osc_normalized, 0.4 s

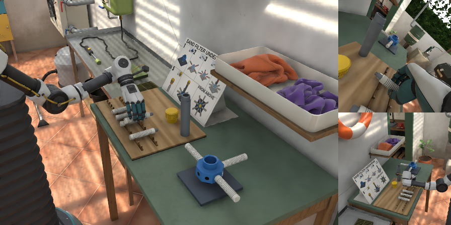R 503 -332 93, -4 -14 -99, -23 -96 15, 18, tips 16 29 124, 21 63 126, 4 63 125, -12 61 122, -28 58 109. Base. Camera -170 -1293 832, 56 64 -53, 75 -66 -1

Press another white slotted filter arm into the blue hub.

[-0.199, -0.547, 0.093, -0.018, 0.017, 0.014, 0.93, -0.012, -0.001, 0.000, 0.000, 0.000, 0.000, 0.000, 0.000, 0.000, 0.000, 0.000, 0.000, 0.000, 0.000, 0.000, 0.000, 0.000, 0.000]
